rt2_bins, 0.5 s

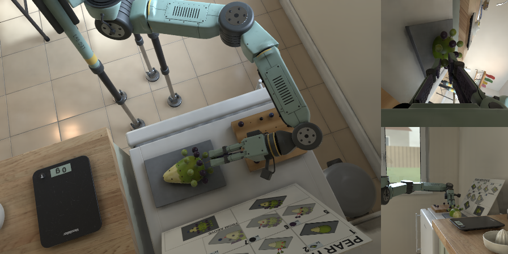R 741 -7 923, -43 -79 -44, -22 -39 90, 16. Base. Camera 861 -132 1699, -30 14 -94, 59 81 -6

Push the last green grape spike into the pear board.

0 128 126 127 128 129 128 230 128 128 128
